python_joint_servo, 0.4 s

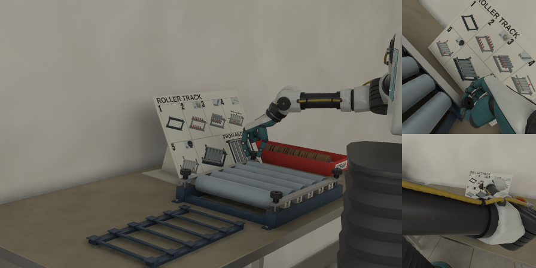R joints -3 64 83 59 -47 9, 426 -617 87, 0 0 -100, 97 -23 0, 19, tips 17 28 123, 26 62 125, 0 62 124, -10 41 57, -21 41 51. Torso joints 428. Base. Camera 219 1361 532, 19 -96 -19, -98 -20 5
arm.servo_j([-0.051, 1.123, 1.440, 1.038, -0.821, 0.155])
arm.gripper.move(0.019)
arm.move_thumb(0.017, 0.028, 0.123)
arm.move_index(0.026, 0.062, 0.125)
arm.move_middle(0.000, 0.062, 0.124)
arm.move_ring(-0.010, 0.041, 0.057)
arm.move_little(-0.021, 0.041, 0.051)
torso.move(0.428)
base.move(0.000, 0.000, 0.000)

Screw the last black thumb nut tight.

arm.servo_j([-0.064, 1.072, 1.500, 0.742, -0.897, 0.574])
arm.gripper.move(0.004)
arm.move_thumb(0.017, 0.067, 0.105)
arm.move_index(0.020, 0.040, 0.116)
arm.move_middle(0.005, 0.041, 0.114)
arm.move_ring(-0.010, 0.043, 0.056)
